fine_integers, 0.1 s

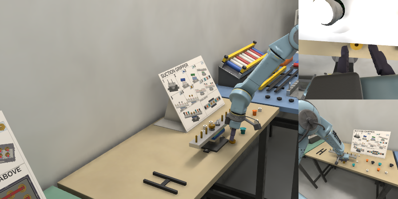R 555 -47 37, 16 4 -99, 27 -96 0, 38. Base. Camera 28 1241 715, 56 -76 -34, -81 -58 -5
55546,-4731,3693,-30808,-4168,-2636,3799,0,0,0

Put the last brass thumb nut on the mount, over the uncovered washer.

55544,-4729,2293,-30817,-4150,-2653,3799,2,1,1
